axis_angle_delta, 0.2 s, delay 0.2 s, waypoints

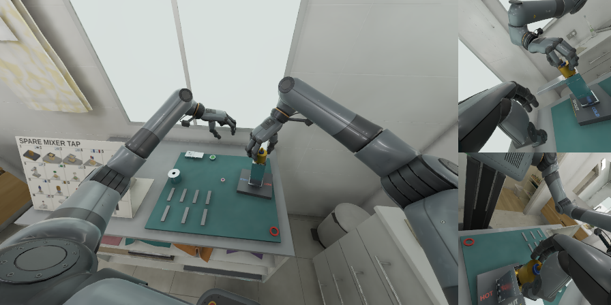R 569 11 207, 0 0 -100, -65 76 0, 50, tips 17 14 124, 27 80 125, 6 80 124, -13 40 67. L 661 177 205, 14 -32 -94, -35 87 -35, 47, tips 17 -15 124, 26 -78 125, 6 -78 125, -13 -41 66. Base. Head 15 43. Camera 131 21 600, 71 19 -68, 26 -97 0

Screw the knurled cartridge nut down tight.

right position: -0.1 0.0 0.1; rotation: -0.01 0.03 1.00 16.0; gripper: 5.1; thumb: 0.0 0.0 0.0; index: 0.0 0.0 0.0; middle: 0.0 0.0 0.1; ring: 0.0 0.0 0.0
left position: 0.0 0.0 0.0; rotation: -0.37 0.92 -0.13 0.1; gripper: 4.6; thumb: 0.0 0.0 0.0; index: 0.0 0.0 0.0; middle: 0.0 0.1 0.0; ring: 0.0 0.0 0.0
base: 0.0 0.0 0.0
